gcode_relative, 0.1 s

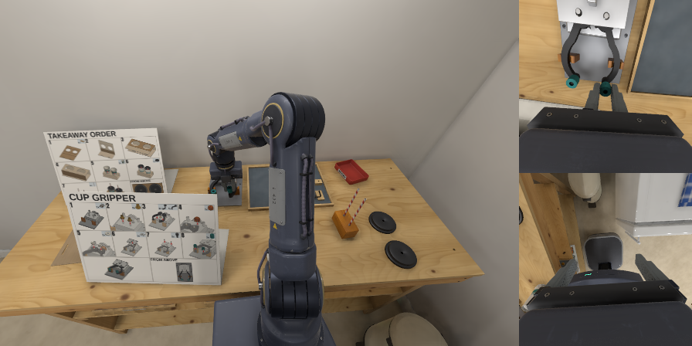R 373 -49 254, 0 0 -100, 0 -100 0, 110. L -84 599 96, 0 0 -100, 100 -3 0, 20. Base. Head 84 45. Camera -21 83 684, 7 70 -71, 99 -11 0

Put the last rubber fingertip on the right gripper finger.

T2 G91 G1 X-0.3 Y0.4 Z-2.1 A0.0 B0.0 C0.0 S0.0
